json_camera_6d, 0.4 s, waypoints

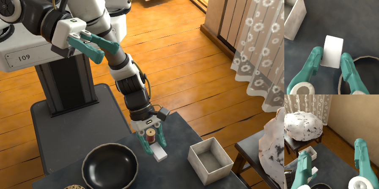R -69 -82 532, 88 47 -6, -23 33 -92, 72. L 35 143 784, 35 92 18, -85 39 -36, 29. Camera 1277, -1 -69 -72
{"right": {"position": [-0.069, -0.082, 0.532], "rotation": [0.406, -0.823, -0.397, -0.234, 0.327, -0.916], "gripper": 0.072}, "left": {"position": [0.035, 0.143, 0.784], "rotation": [0.399, 0.028, -0.917, -0.849, 0.389, -0.358], "gripper": 0.029}}

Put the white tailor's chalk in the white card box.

{"right": {"position": [-0.068, -0.082, 0.532], "rotation": [0.406, -0.823, -0.397, -0.234, 0.326, -0.916], "gripper": 0.072}, "left": {"position": [0.195, 0.136, 0.788], "rotation": [0.316, 0.114, -0.942, -0.916, 0.296, -0.272], "gripper": 0.019}}
